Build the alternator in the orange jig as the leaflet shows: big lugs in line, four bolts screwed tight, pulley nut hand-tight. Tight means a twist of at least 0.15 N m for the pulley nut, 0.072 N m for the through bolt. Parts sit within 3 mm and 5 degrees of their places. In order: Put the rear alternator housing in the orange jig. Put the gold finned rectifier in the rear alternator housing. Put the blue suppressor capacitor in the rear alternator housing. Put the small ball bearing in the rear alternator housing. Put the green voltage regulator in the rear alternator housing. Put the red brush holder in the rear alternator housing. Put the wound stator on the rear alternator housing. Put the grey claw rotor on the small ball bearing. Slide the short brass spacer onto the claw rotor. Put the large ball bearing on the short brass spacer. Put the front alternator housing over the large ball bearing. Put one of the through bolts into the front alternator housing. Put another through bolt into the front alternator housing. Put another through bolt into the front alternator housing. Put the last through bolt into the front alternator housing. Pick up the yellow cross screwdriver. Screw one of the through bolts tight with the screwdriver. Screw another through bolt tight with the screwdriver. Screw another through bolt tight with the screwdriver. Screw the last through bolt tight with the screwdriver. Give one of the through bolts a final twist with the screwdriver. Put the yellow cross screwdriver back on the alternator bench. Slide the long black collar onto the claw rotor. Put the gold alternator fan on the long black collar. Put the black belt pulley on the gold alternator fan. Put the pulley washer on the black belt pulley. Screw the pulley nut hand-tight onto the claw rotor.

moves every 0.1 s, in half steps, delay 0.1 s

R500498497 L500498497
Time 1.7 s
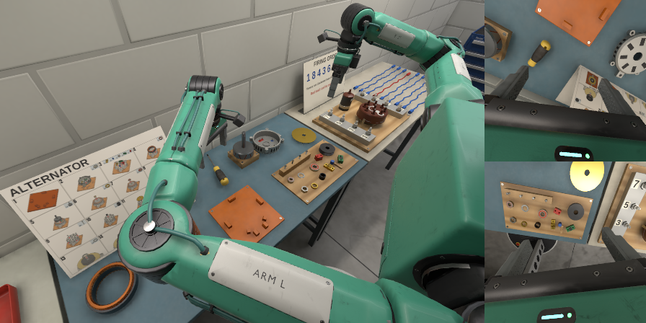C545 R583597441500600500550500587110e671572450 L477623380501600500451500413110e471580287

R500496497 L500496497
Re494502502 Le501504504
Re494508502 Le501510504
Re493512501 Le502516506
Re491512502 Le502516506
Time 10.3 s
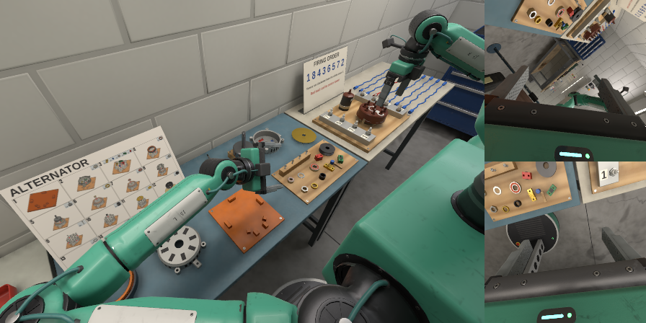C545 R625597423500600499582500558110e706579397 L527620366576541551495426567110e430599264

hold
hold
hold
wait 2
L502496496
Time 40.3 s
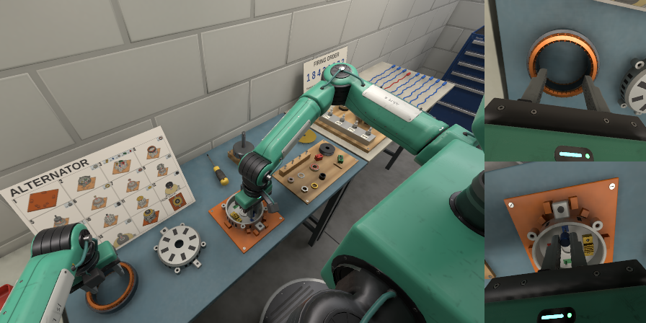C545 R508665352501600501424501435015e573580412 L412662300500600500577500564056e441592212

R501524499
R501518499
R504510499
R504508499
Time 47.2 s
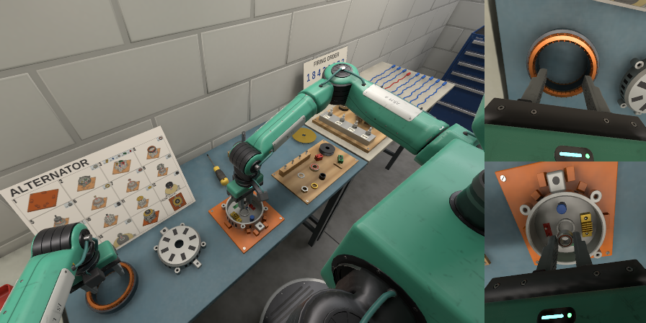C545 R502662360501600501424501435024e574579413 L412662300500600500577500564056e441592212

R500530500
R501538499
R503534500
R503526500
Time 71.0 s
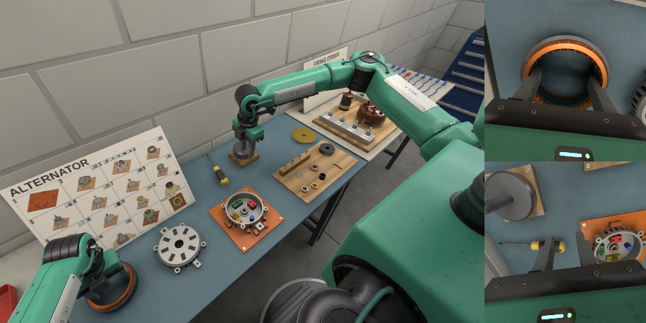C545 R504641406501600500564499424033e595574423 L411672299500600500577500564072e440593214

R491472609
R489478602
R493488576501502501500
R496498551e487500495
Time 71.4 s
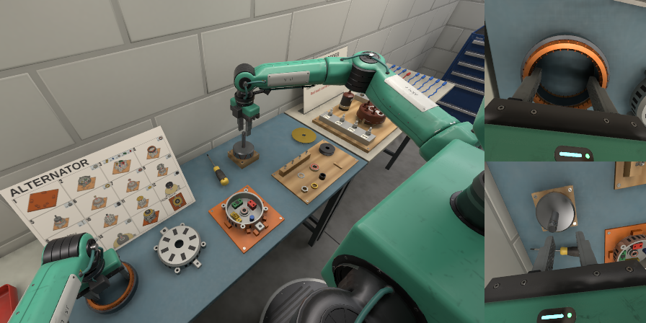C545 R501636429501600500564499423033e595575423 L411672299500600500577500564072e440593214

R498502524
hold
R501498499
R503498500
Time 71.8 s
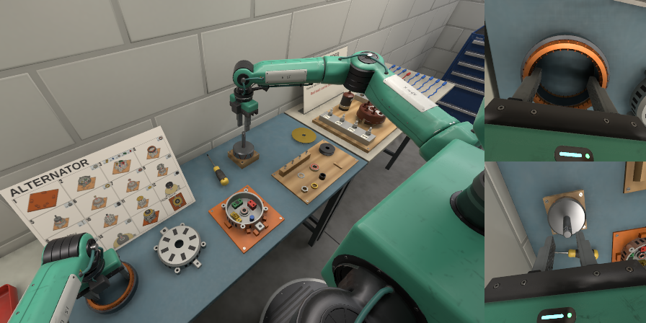C545 R501636433501600500564500423033e594575423 L411672299500600500577500564072e440593214

hold
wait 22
L507484502
L514458506
L538432525
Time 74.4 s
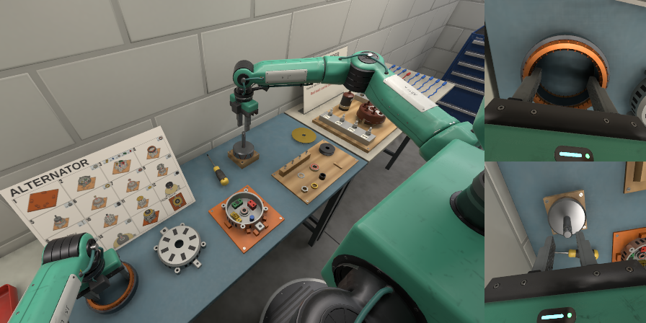C545 R501636434501600500564500423033e594575423 L411672299501600500577500564072e440593214

L567420544
L588434557
L596452563
Re492502497 L601470564e476488556
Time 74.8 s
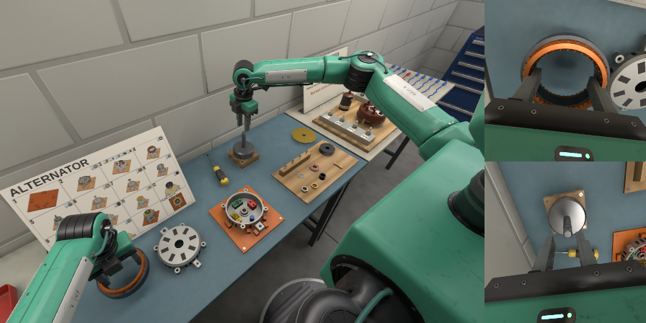C545 R501636434501600500564500423033e594574423 L423660307500600499577501564072e439592217

L601476564e475486566
L601480564e474486574
L602480566
L603480567
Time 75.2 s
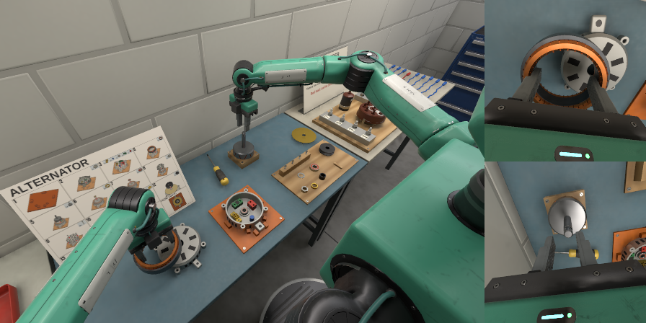C545 R501636434501600500564500423033e594574423 L446657322500600499577501564072e432589234

L602482566
L601484564503500500500
L601484564
L601484561e499488617
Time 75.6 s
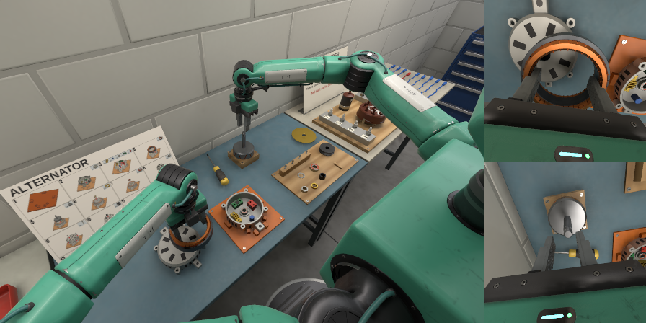C545 R501636434501600500564500423033e594574423 L465655335500600500577500564072e430589250

L602484563e505486620
L601484564e513490623
L598486564e522494624
L587488556e525496607
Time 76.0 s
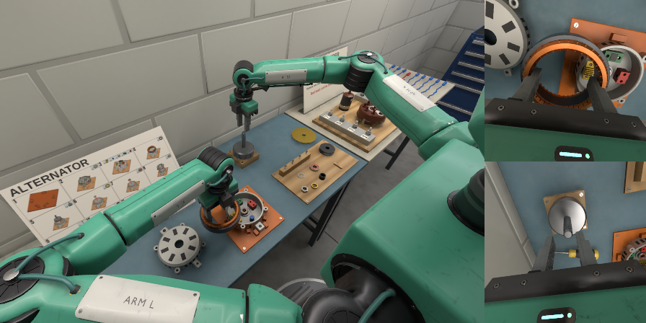C545 R501636434501600500564500423033e594574423 L486654348500600500577500564072e431587275

L571494542e524498583
L550498529
L532500519
L514498509
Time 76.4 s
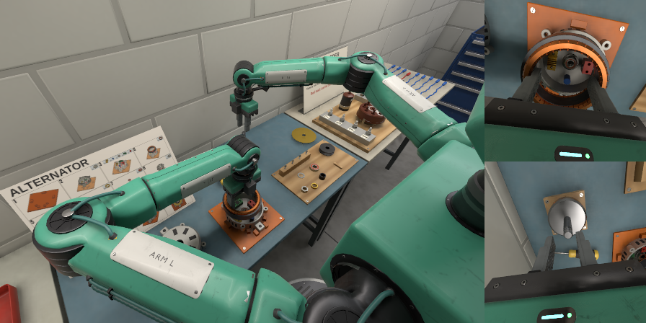C545 R501636434501600500564500423033e594575423 L501654358500600500577500564072e436587294

hold
hold
hold
hold
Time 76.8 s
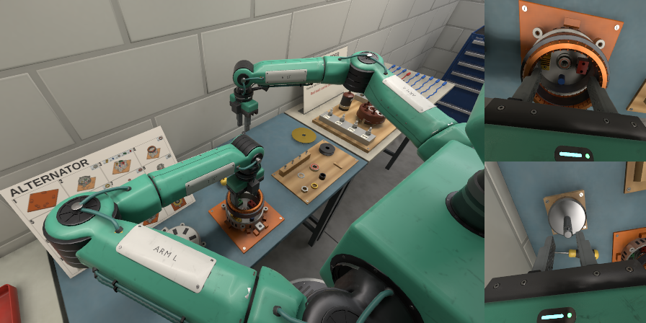C545 R501636434501600500564500423033e594574423 L502655360500600500577500564072e436587296

hold
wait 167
L503506497499498499500
L502520496
L502520496
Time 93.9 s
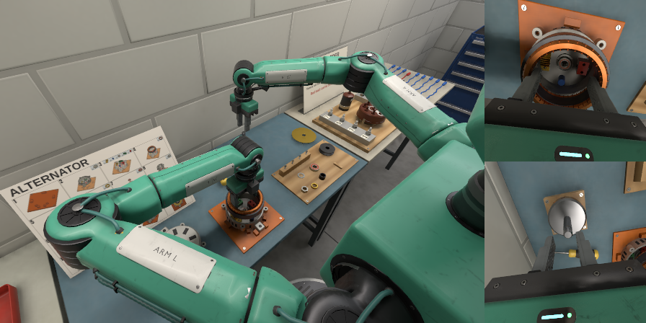C545 R501636434501600500564500423033e594575423 L502657360501600499576500565072e436588296

L501508499
L503500500
L504496499
L503496497
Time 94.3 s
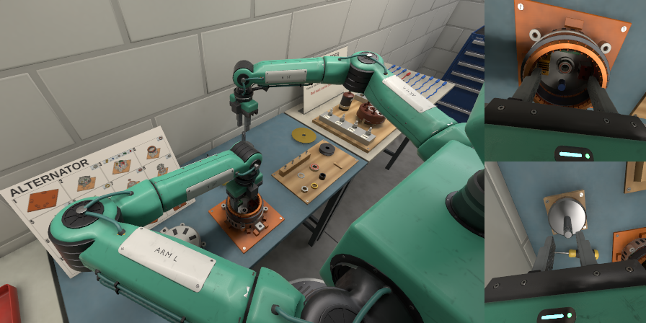C545 R501636434501600500564500423033e594575423 L502661360501600499576500565072e436591296

L503500497
L501502499
L501500499
hold
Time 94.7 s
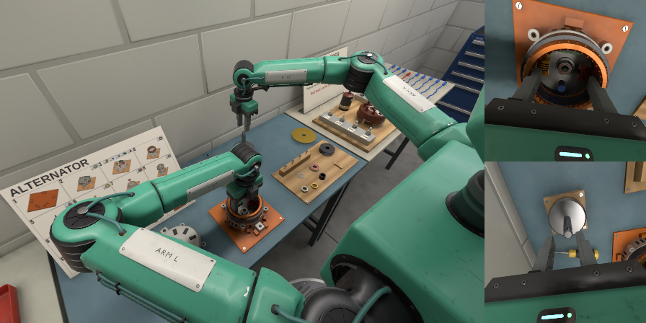C545 R501636434501600500564500423033e594575423 L502662359501600499576500565072e436592296

hold
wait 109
R503502497 L501500499499500501484
R503522494499498501500
R504544493 L501494499
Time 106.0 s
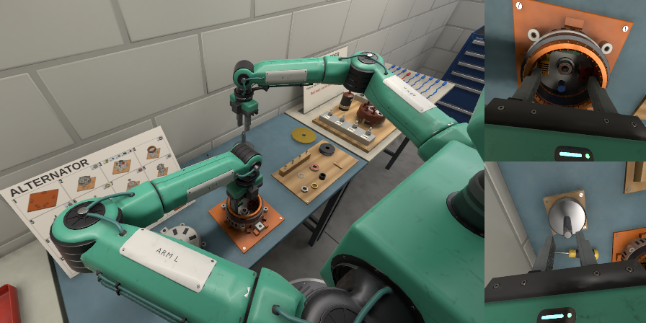C545 R501636434501600500564500423033e594575423 L502662359501600499576500565069e436592296

R504556493 L503468500
R503554494 L499438499
R504546496 L482422487500510500500
R503530497500500500467 L460424472500520500500
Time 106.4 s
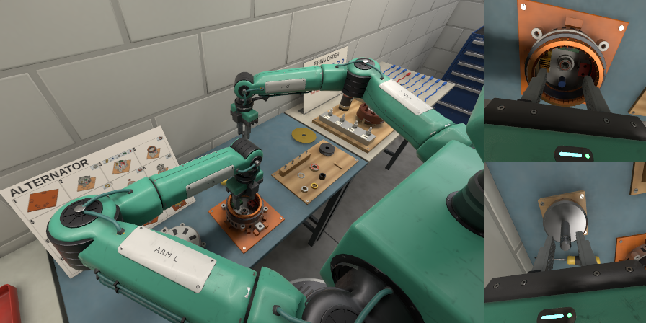C545 R501647433500600500564500424033e594580424 L502656360501600499576500565056e436589296

R500514497 L430442459500522500500e475470413
R500504497 L408460447500520500500
L398474440500518500500
L395480440500516500500
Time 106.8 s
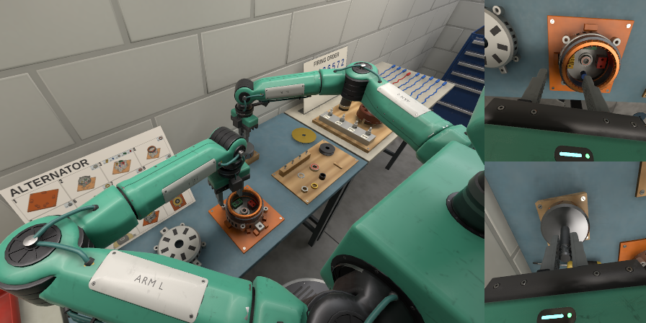C545 R501652433500600500564500424017e594583424 L488643351501600499585500553056e432583278

L394484438500516500500
L395486440499514501500e499504392
L399490441499516501500
L405492444500518500500
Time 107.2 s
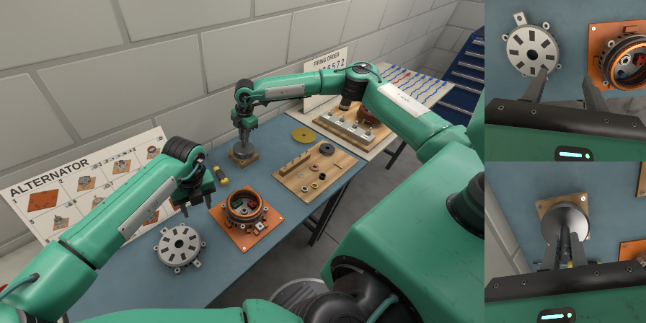C545 R501652433500600500564500424017e594583424 L465640338501600500591499542056e430584253

L427500456500518500500
L454506472500518503500
L479506490500512503500
hold
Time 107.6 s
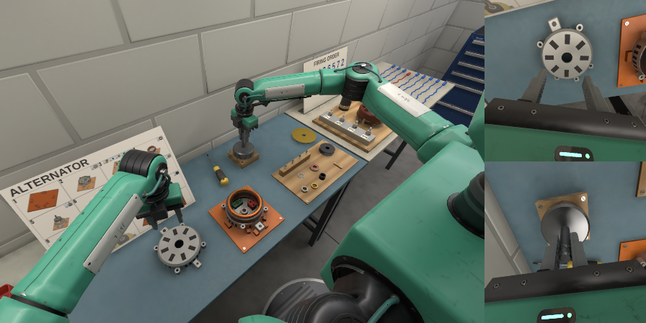C545 R501652433500600500564500424017e594583424 L449640329501600500595499530056e432587238

L503498500
hold
R503496497
R503476497
R502450496
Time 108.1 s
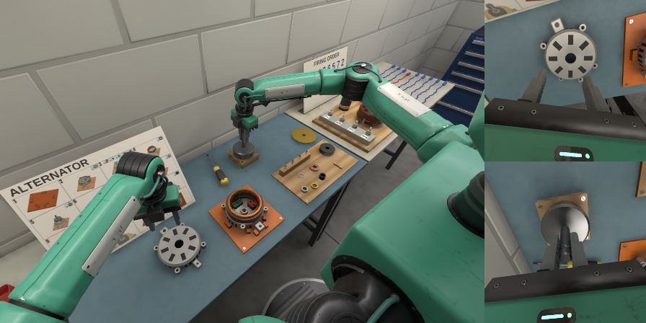C545 R501652433500600500564500424017e594583424 L448641329500600500596500528056e432587237

R500412486
R502390468
R504388438
R505410412e497450489
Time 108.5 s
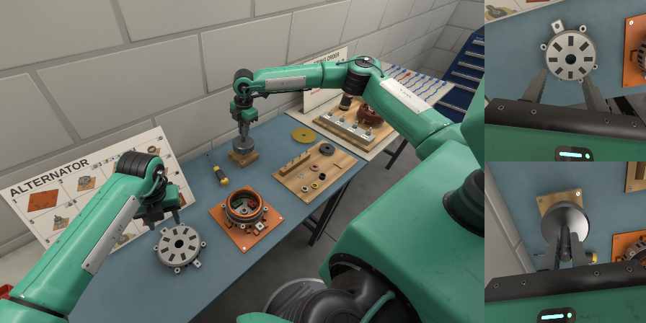C545 R501640430501600499564499424017e595576424 L447641329500600500596500528056e432587237

R504440394e492462489
R504464388e486476488
R502476384e480478485
R504482386e476482484
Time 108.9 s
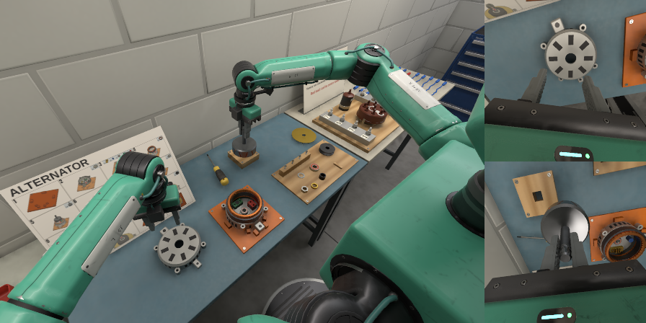C545 R501628409501600500564499424017e595568422 L448641329500600500596500528056e432587237

R505484384501500501500e468484481
R504486386e465484478
R504490388e461486477
R504492391e458488474
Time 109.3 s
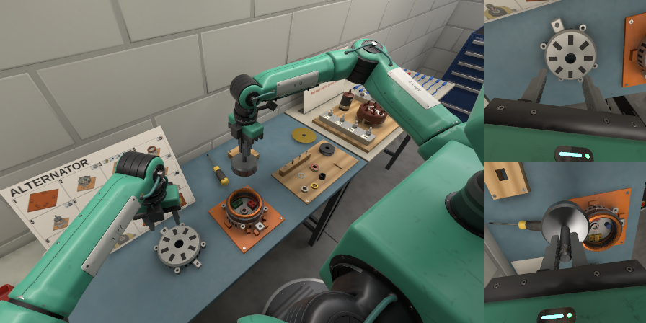C545 R501628381500600500564500424017e587564417 L448641329500600500596500528056e432587237

R505494404e458490474
R504496421e464494477
R505500448e476496484
R503502469e485500490
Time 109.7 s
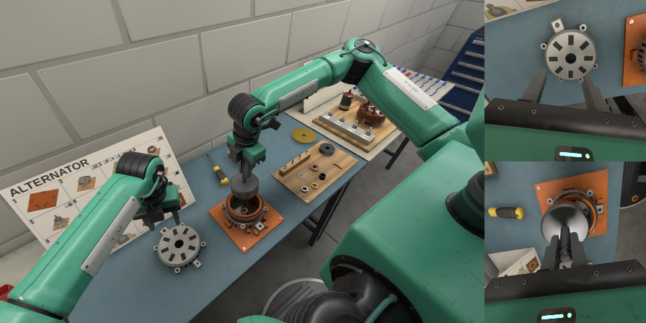C545 R501629364500600500564500424017e581563413 L448641329500600500596500528056e432587237

R505498487e492500494
Re494502497
Re499500499
hold
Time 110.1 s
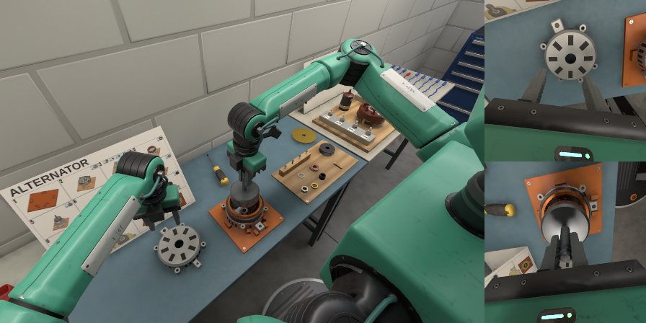C545 R501632360500600500564500424017e579563412 L448641329500600500596500528056e432587237

R503488500
R503498500500498500500
R506512500
R504518499e496510501
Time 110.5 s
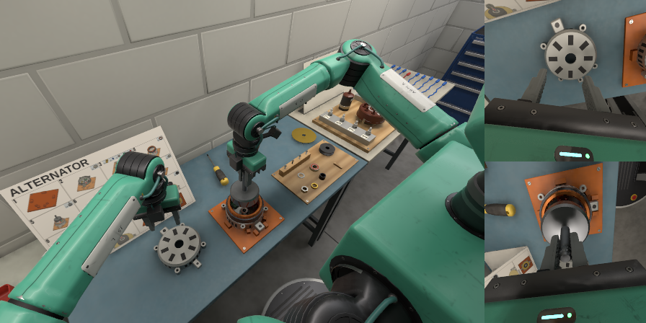C545 R501633360500600500565500424017e578565412 L448641329500600500596500528056e432587237

R504516499e496510501
R503510497e494510500
R506508497e496512501
R504510499e496512501
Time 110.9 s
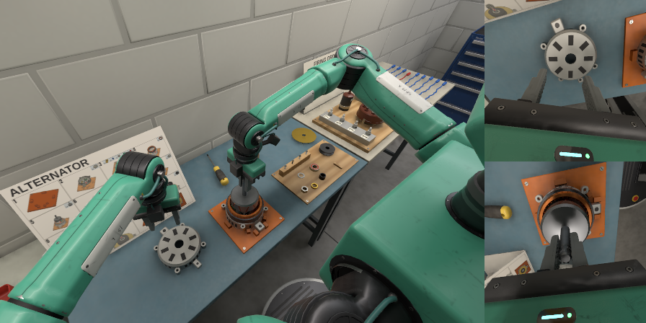C545 R501639360500600500565500424017e578567412 L448641329500600500596500528056e432587237

R504518499e494514500
R504524499e490520498
R504524499e492520500
R504512499e493512498
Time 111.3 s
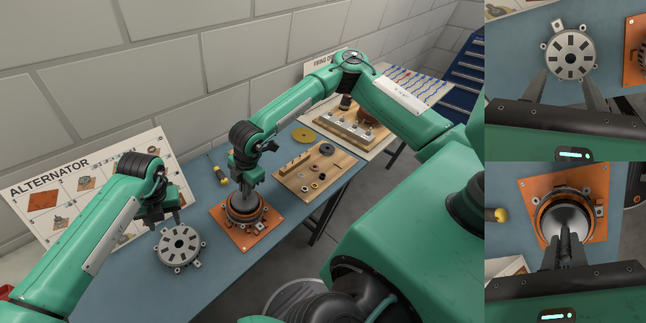C545 R502645360500600500565500424017e577570413 L448641329500600500596500528056e432587237

R504502499e496504498
R504496499e494504497
R504496499e494504497
R504498499e499500499
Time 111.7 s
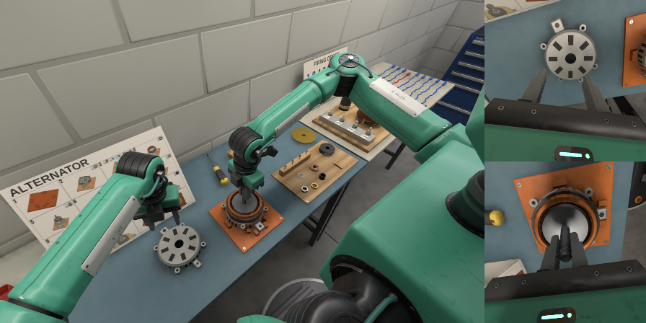C545 R501649360500600500565500424017e576573413 L448641329500600500596500528056e432587237

Re499500499
hold
hold
R503488500
hold
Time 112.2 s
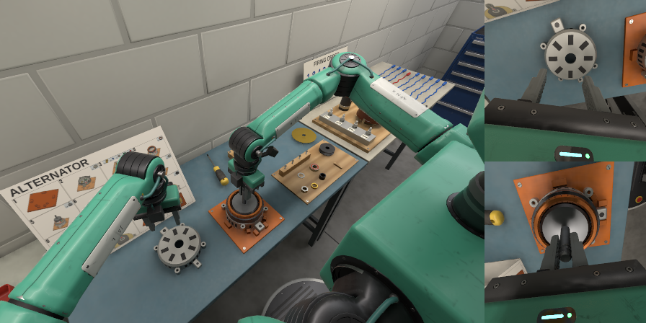C545 R502649360500600500565500424017e576572413 L448641329500600500596500528056e432587237

hold
hold
R504486499
hold
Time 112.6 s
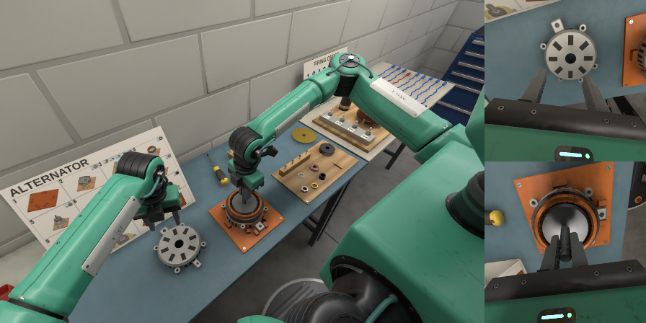C545 R501649360500600500565500424017e576572413 L448641329500600500596500528056e432587237

hold
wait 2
R504498499500500500510
R504498499500500500506
hold
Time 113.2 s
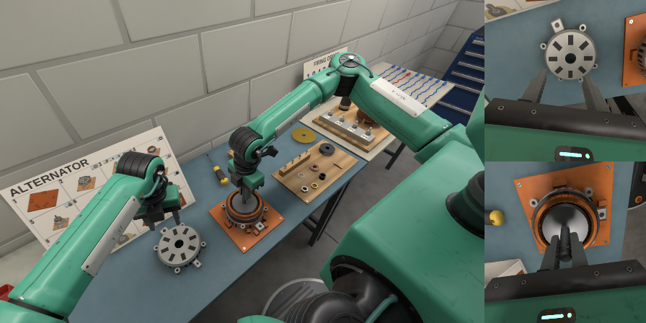C545 R502649360500600500565500424026e576572413 L448640329500600500596500528056e432587237

R503500500
R503488500
R503466500
R510444502500500500503
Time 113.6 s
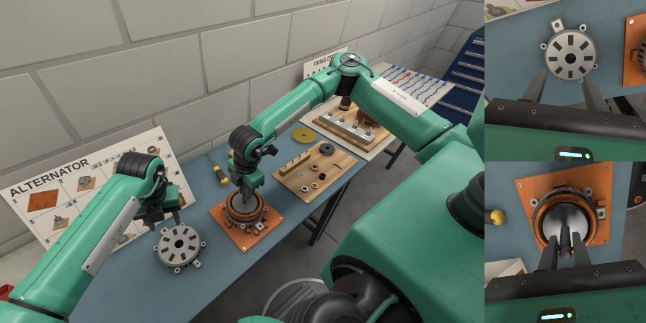C545 R501646360500600500565500424023e577571413 L448641329500600500596500528056e432587238

R523434506
R549452519500500500504
R581490533
R601522542
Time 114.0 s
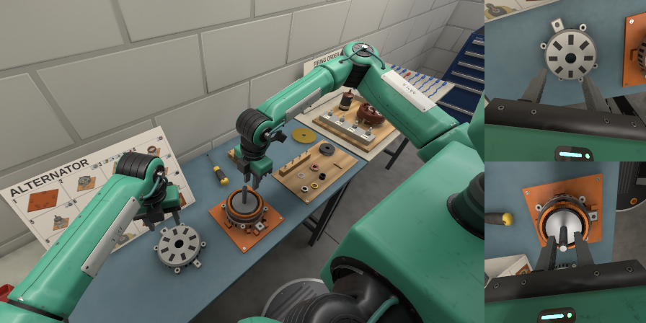C545 R508637363500600500565500424028e582566415 L448641328500600500596500528056e432587238

R605534543e592512544
R604538542500500500503e597512540
R601538539
R601540539500502500500
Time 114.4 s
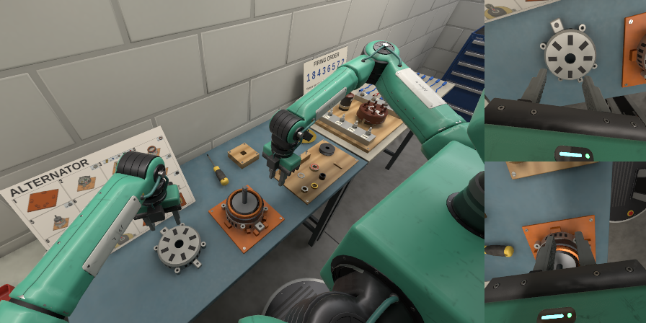C545 R530645372500600500565500424031e602568424 L448641329500600500596500528056e432587237

R600540540
R601540542500500500504e610524519
R600540540e606522509
R598542539e609528504
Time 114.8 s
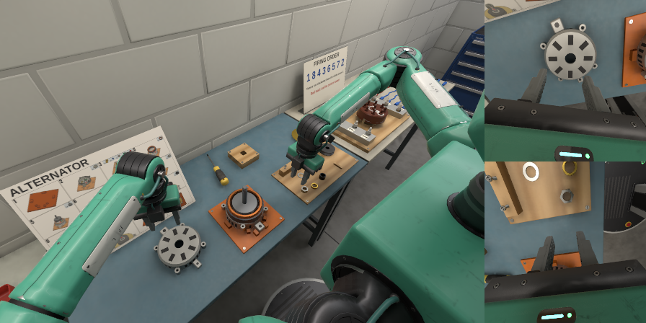C545 R551654381499600500565500424035e625573430 L448641329500600500596500528056e432587237

R594544537e606532498
R576540530500500500503e585528493
R553534521
R529522511
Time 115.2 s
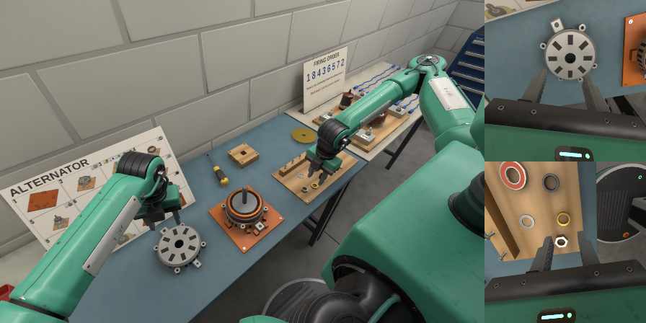C545 R569663389499600500565500424038e648579430 L448640329500600500596500528056e432587237

R513510505
hold
R501498499
hold
R500510500500502500500
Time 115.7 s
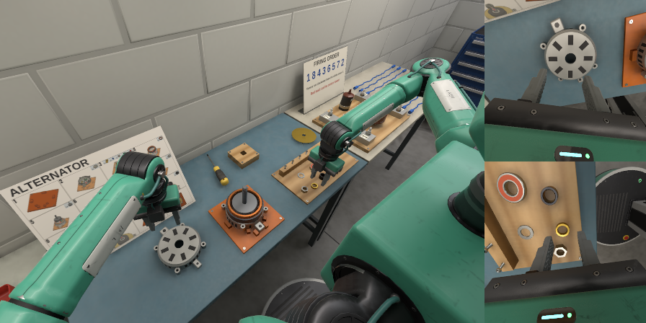C545 R572665390500600500565500424038e652581429 L448641329500600500596500528056e432587237

R496534504
R496544504500502497500
R498538504
R500524500 L501498499
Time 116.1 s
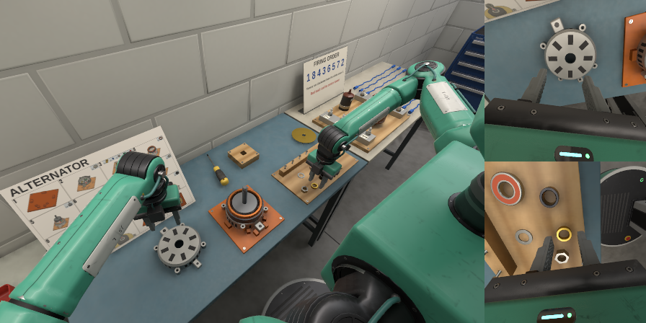C545 R571671391501600500564499423038e650584430 L448640329500600500596500528056e432587237

R503510497
hold
hold
R501498501501500501462
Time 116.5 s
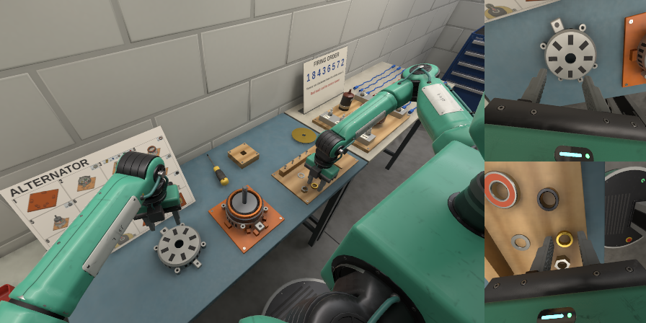C545 R571675391501600500564499423038e649586430 L448640329500600500596500528056e432587237

hold
R501498499
hold
hold
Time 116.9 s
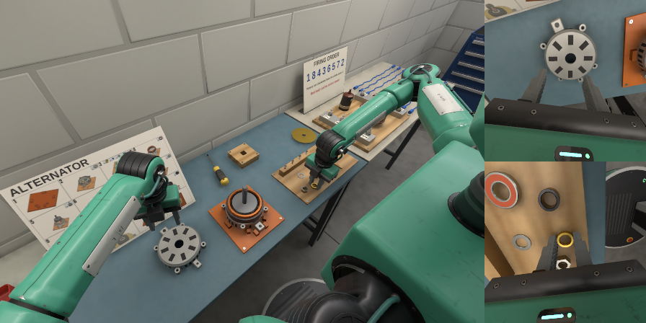C545 R571674391500600501564500423025e649586430 L448640329500600500596500528056e432587237

hold
R501466499
R499430499e509458495
R492404494e504444493
R480392488e490440493
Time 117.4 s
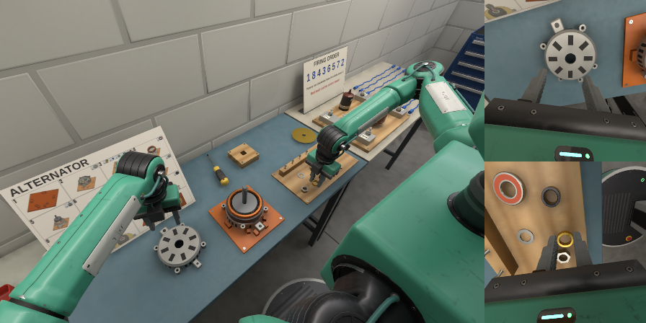C545 R570665391500600500564500423025e650579429 L448640329500600500596500528056e432587237

R462396481e465440495
R445406475
R424422467
R412440460
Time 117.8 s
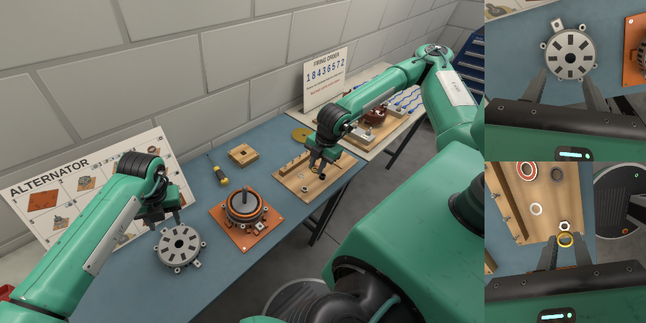C545 R563645387500600500564500423025e644569428 L448640329500600500596500528056e432587237

R405460456500498500500
R399474453e376474483
R395484451500500500500
R395488451
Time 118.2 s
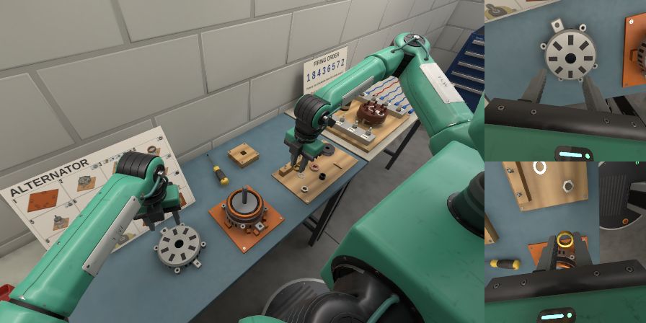C545 R542636378501600500564500423025e619562426 L448641329500600500596500528056e432587237

R396492453
R398492454
R399496456e399500456
R405498456
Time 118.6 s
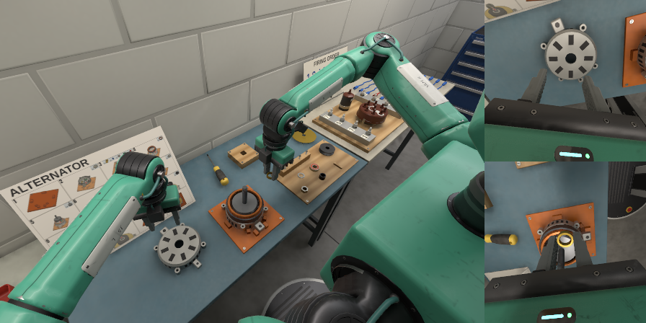C545 R519634367502600500564499423025e594561419 L448641329500600500596500528056e432587237

R429504466
R454508478
R479506493
R497502500
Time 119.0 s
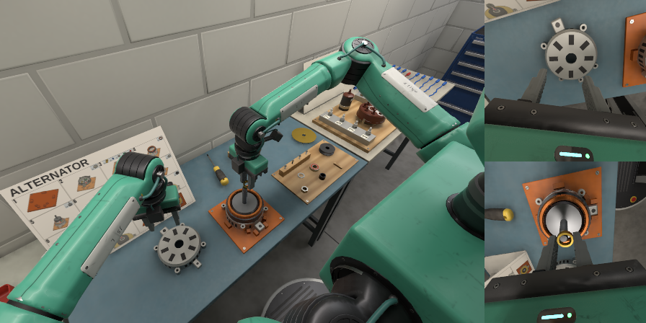C545 R501635359501600501564500423025e578563411 L447641328500600500596500528056e432587238

hold
hold
hold
hold
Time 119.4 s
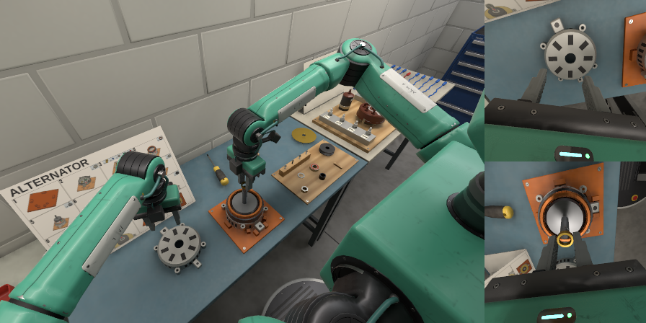C545 R501635360501600501564500423025e578563411 L448640329500600500596500528056e432587238

R503504500500498500500
R504508502
R504512502
R503516500
